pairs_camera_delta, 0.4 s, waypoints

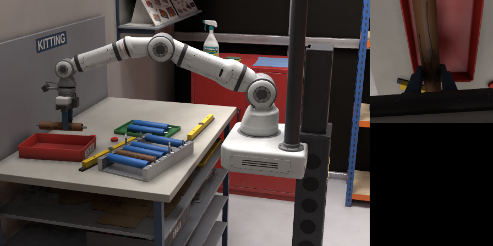R -452 12 2134, -2 97 23, 17 -22 96, 31. Base. Camera 780, 0 -95 -30

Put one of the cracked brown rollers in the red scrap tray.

position x=-26 y=+62 z=+20 rotation rx=-3.0 ry=-0.1 rz=+0.8 grip=-13 | base forward=+0 left=+0 turn_left=+0.0
